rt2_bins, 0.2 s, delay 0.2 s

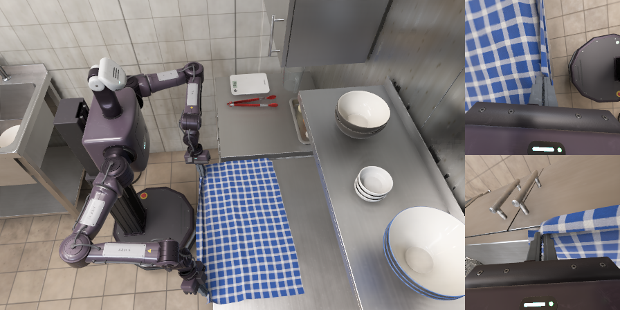R 360 -603 872, 33 -35 -88, 32 91 -25, 4. L 364 -65 873, 13 -32 -94, -95 22 -21, 2. Camera 463 -913 2172, 3 59 -81, 100 -8 -2

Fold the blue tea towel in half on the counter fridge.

0 128 128 128 128 128 128 227 128 128 128 128 128 128 216
